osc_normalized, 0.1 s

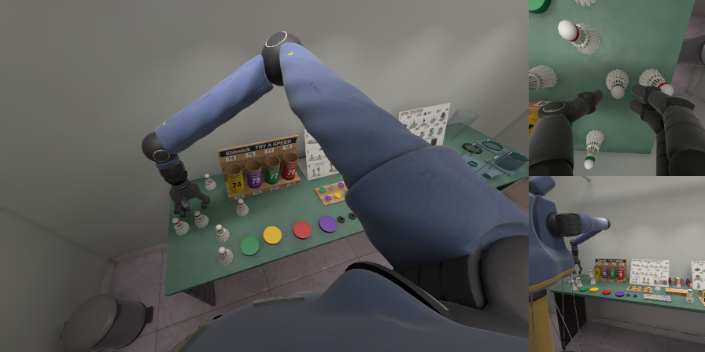R 619 147 122, 0 0 -100, -1 100 0, 44, tips 0 -34 177, 15 33 179, -15 33 179. Base. Camera 133 -25 815, 63 -20 -75, -30 -95 0

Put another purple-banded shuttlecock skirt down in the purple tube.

[-0.001, 0.001, -0.038, 0.000, 0.000, 0.000, 0.42, 0.000, 0.000, 0.000, 0.000, 0.000, 0.000, 0.000, 0.000, 0.000, 0.000, 0.000, 0.000]
